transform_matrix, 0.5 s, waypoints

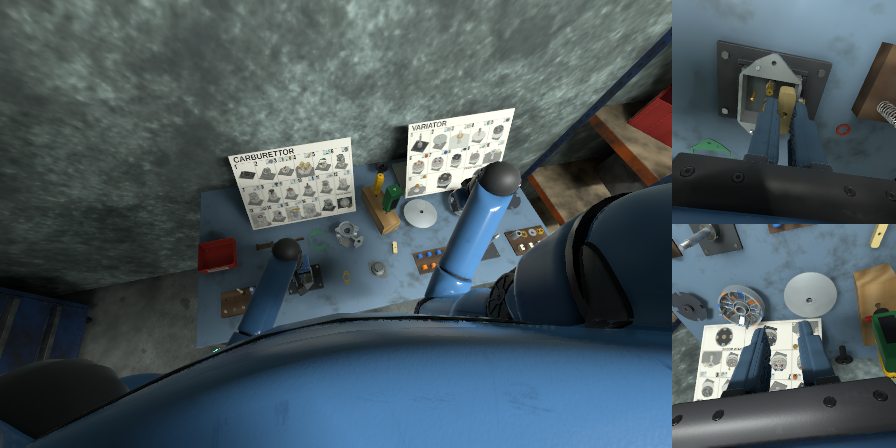R 406 -448 288, 27 -20 -94, 2 98 -20, 30. L 365 65 62, 0 0 -100, -1 100 0, 15. Base. Camera 92 -13 931, 45 -9 -89, -20 -98 0
right matrix: -0.963 0.020 0.270 0.406 -0.035 0.980 -0.197 -0.448 -0.269 -0.199 -0.943 0.288; gripper: 0.030
left matrix: -1.000 -0.012 0.003 0.365 -0.012 1.000 -0.003 0.065 -0.003 -0.003 -1.000 0.062; gripper: 0.015
base: 0.000 0.000 0.000

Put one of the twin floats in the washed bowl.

right matrix: -0.963 0.020 0.270 0.406 -0.035 0.980 -0.197 -0.448 -0.268 -0.199 -0.943 0.288
left matrix: -1.000 -0.011 -0.004 0.364 -0.011 1.000 0.008 0.065 0.004 0.008 -1.000 0.054; gripper: 0.009
base: 0.000 0.000 0.001
